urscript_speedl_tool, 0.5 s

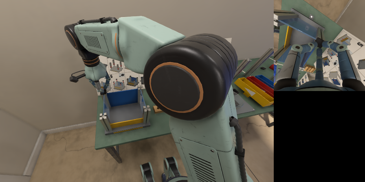R -177 379 358, 0 100 1, -20 0 98, 15, tips 0 -15 146, 15 9 146, -12 7 147. Base. Head -12 48. Camera 574, 0 74 67, 100 0 0

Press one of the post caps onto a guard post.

speedl(in_tool([0.000, 0.000, 0.000, 0.00, 0.00, 0.00]), a=5)
rq_move(247)
set_thumb([0.000, 0.012, 0.002])
set_index([0.001, 0.002, 0.000])
set_middle([0.013, -0.007, 0.001])
set_base([0.000, 0.000, 0.000])
set_head([0.00, 0.00])
